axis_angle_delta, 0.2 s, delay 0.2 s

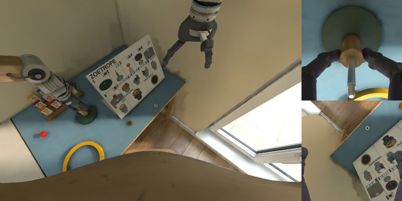R 392 -118 1103, 0 0 -100, 0 100 0, 126, tips 0 -74 146, 0 74 147. L 370 383 800, 0 0 -100, -3 -100 0, 25, tips 0 21 145, 0 -21 146. Base. Camera 87 1 1389, 50 0 -86, 0 -100 0

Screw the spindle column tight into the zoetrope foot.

right position: 0.0 0.0 0.0; rotation: 0.73 -0.68 0.01 0.1
left position: 0.0 0.0 0.0; rotation: 0.00 0.00 -1.00 19.1; gripper: 4.1; thumb: 0.0 0.9 0.0; index: 0.0 -0.9 0.0
